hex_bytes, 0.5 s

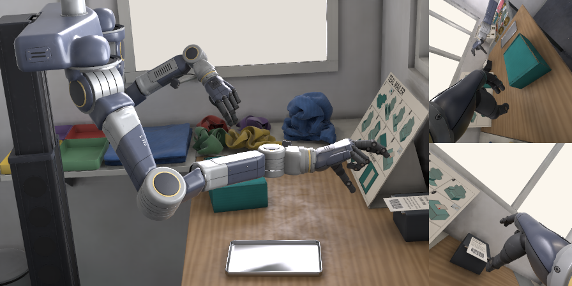R 330 640 1487, 77 64 0, 64 -77 0, 96, tips 15 -12 123, 24 105 125, 6 106 126, -10 40 67, -22 39 61. L 8 650 1971, 40 92 -3, -27 15 95, 31, tips 15 -24 124, 23 -70 125, 6 -70 125, -10 -40 66, -21 -39 60. Base. Camera 810, -2 34 94, 100 6 0

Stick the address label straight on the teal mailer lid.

82F601B3D80080080064080090C8097FD7098067FF6EC800800800800800800800800800800800800800AC9800800800800800800800800800800800800800800800800800800
